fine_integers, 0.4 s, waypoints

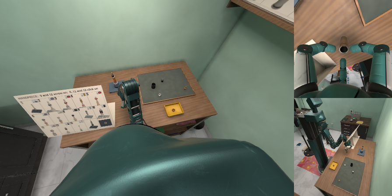R 441 -28 916, 1 0 -100, -95 -32 -1, 41, tips 0 -29 136, 25 14 136, -25 14 137. Base. Camera 97 -24 1494, 48 -19 -86, -36 -93 0
44120,-2768,91560,-25444,18277,-144,4051,0,-2869,13636,2481,1432,13627,-2453,1416,13658,0,0,0

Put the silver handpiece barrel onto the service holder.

43574,-2864,83993,-25483,18378,-31,4061,0,-2883,13639,2485,1446,13619,-2476,1398,13651,4,16,-2
